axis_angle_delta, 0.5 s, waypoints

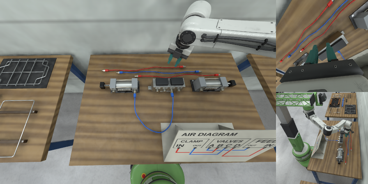R 843 4 1031, -1 1 -100, -50 -87 0, 30. Base. Head 0 69. Camera 498 195 1475, 36 0 -93, 0 -100 0

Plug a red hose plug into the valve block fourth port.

position: 0.6 9.0 -1.8; rotation: -0.01 -0.01 -1.00 31.9
base: 0.0 0.0 0.0
